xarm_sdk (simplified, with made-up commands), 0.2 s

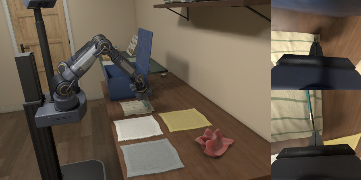R 597 -141 43, 27 0 -96, 96 0 27, 2. L 596 63 44, 28 1 -96, 96 0 28, 2. Base. Camera 247 -1635 711, 17 93 -33, 98 -20 -8
right.set_servo_cartesian([597.2, -141.1, 43.2, 164.1, 0.0, 90.1])
right.set_gripper_position(14)
left.set_servo_cartesian([595.7, 62.7, 43.8, 164.0, -0.3, 90.2])
left.set_gripper_position(15)
base.move(0.0, 0.0, 0.0)

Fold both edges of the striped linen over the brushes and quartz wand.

right.set_servo_cartesian([592.5, -141.7, 41.3, 162.5, 0.0, 90.1])
right.set_gripper_position(0)
left.set_servo_cartesian([591.8, 63.1, 42.2, 162.2, -0.1, 90.2])
left.set_gripper_position(0)
